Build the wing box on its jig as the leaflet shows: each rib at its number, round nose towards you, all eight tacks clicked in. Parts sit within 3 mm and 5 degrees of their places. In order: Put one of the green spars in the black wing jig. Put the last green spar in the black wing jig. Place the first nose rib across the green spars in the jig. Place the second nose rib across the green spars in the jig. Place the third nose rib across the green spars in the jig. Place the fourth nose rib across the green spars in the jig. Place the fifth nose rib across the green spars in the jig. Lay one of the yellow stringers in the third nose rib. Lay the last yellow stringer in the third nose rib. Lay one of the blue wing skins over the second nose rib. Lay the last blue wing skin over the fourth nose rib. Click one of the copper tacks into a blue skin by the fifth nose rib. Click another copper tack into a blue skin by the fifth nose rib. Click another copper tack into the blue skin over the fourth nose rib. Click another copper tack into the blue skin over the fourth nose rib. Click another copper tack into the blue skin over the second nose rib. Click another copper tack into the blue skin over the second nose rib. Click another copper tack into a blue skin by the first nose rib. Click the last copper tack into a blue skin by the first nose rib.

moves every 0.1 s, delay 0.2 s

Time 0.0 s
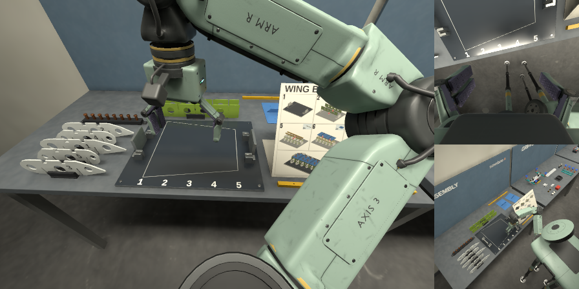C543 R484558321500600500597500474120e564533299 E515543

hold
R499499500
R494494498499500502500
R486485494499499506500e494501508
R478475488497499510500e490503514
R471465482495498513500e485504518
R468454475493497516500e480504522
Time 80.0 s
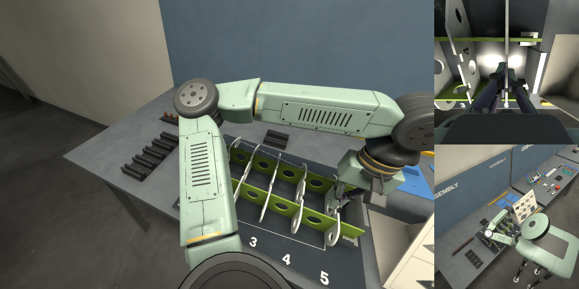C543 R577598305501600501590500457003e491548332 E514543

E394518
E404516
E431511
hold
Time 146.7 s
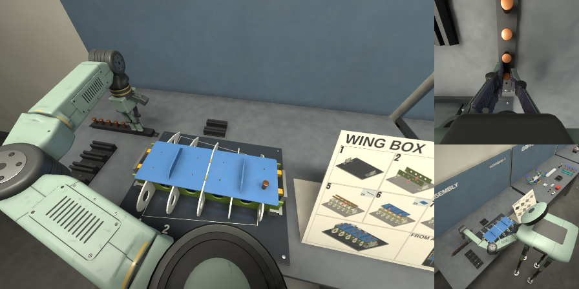C548 R421613377500600500520500598013e420563287 E500549

R500475500
R500466500
R503461499
R508460496
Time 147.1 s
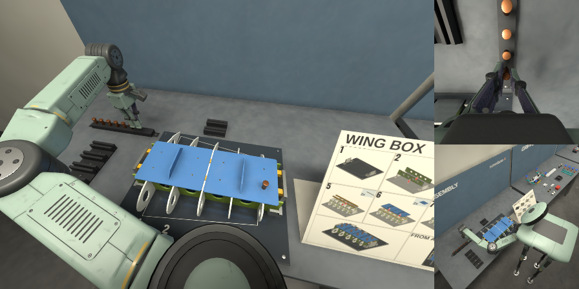C548 R421607377500600500520500598012e420560288 E500549

R518468490
R533478483
R543489478
R549495475
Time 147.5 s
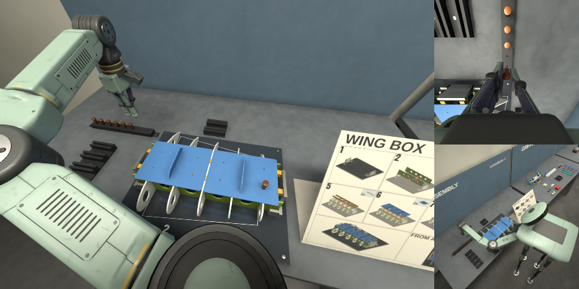C548 R424592375500600500520500598012e422552287 E500549

R551498474
R551498473
R552498473
R552498473
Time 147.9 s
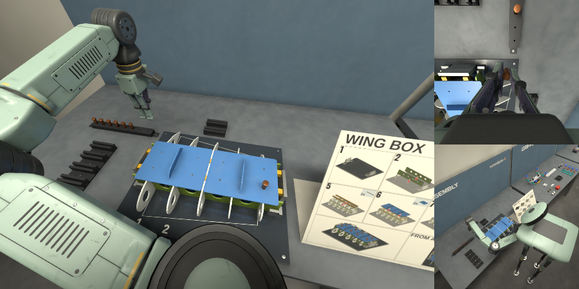C548 R443589366499600501520499598012e421549280 E500549

R551498474
R550498475
R551499474
R552498474
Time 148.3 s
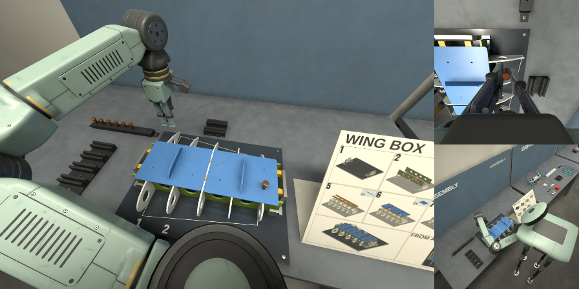C548 R465588354499600501520499598012e421546278 E500549

R552498474
R552498474
R552498474e511498522
R551498474e513499526
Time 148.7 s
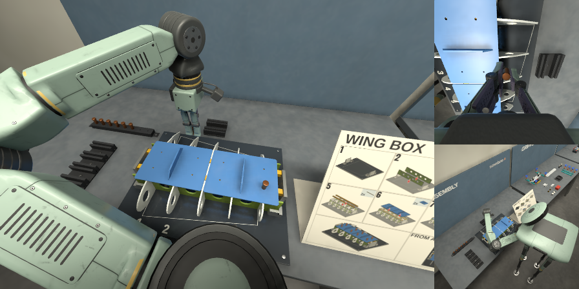C548 R486587344499600501520499598012e424541280 E500549

R551498474499500499500e515501530
R552498474e520499534
R551498474e523502538
R550498475e528500538
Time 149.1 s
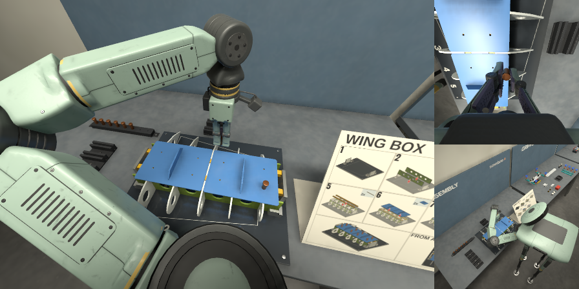C548 R507586333499600501520500598012e429539290 E500549

R546500477e529501536
R538503480e528505533
R527507486e520506524
R515510493
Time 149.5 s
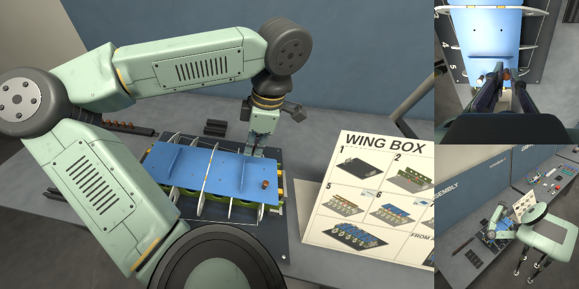C548 R527585322499600500520500598012e440539305 E500549

R506509498
hold
R500501500
hold
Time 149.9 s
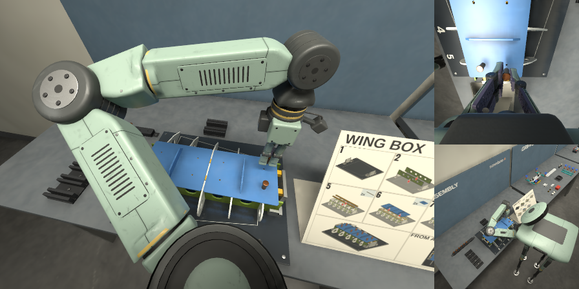C548 R535589318500600500520500598012e446540312 E500549

hold
R500507500
R500514500
R500515500
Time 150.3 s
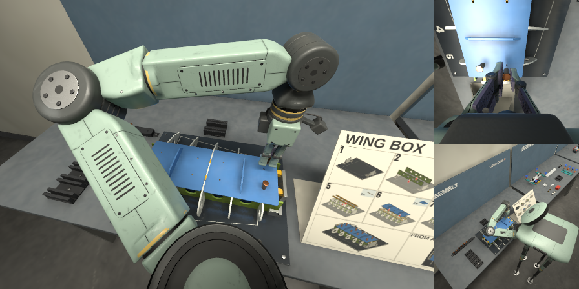C548 R535589318500600500520500598012e446541311 E500549

R500512500
R500510500
R499510500
R499511500
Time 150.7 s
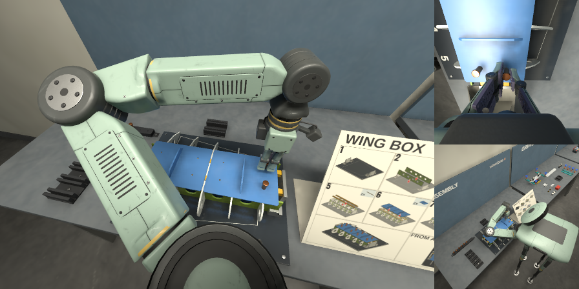C548 R535595318500600500520500598012e445543312 E500549

R500511500
R500510500
hold
hold
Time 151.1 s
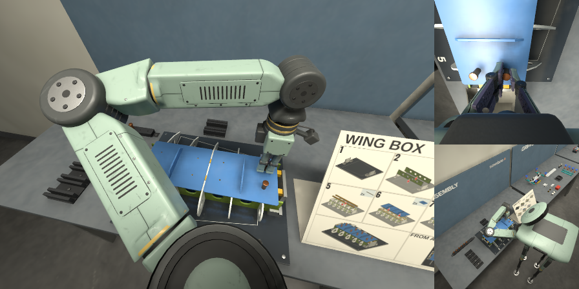C548 R535597319501600500520500598012e445544313 E500549

R499503500
R499501500500500501515
R500500500
hold
hold
